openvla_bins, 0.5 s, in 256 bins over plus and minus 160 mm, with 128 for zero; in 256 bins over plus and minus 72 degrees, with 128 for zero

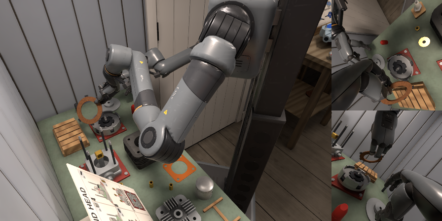R -212 -86 1092, -44 79 43, -80 -13 -58, 64, tips 17 6 124, 27 86 125, 6 87 125, -13 40 67. L -256 -37 930, -71 67 21, -26 3 -97, 0, tips 16 -39 123, 24 -53 125, 6 -53 124, -14 -43 57. Base. Camera 743, -2 -75 -66

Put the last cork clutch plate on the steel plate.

128 128 128 128 128 128 169 128 128 128 128 128 128 128 128 128 128 128 128 142 135 139 107 148 146 0 128 128 128 128 128 128 128 128 128 128 128 128 128 128 128
